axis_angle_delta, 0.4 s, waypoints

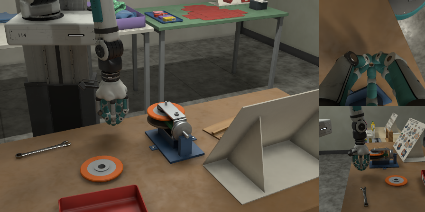R 310 260 50, 0 0 -100, -43 90 0, 10, tips 0 -13 147, 11 -3 146, 6 11 147, -8 11 147, -13 -4 147. Camera 1439 381 664, -89 3 -45, 3 100 1

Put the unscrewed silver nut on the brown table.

position: 0.0 0.0 -0.9; rotation: -0.02 -0.17 -0.98 2.5; gripper: 0.0; thumb: 0.1 0.7 -0.4; index: -1.1 0.4 -0.6; middle: -0.6 -1.1 -0.8; ring: 0.6 -0.6 -0.5; little: 0.8 0.2 -0.4
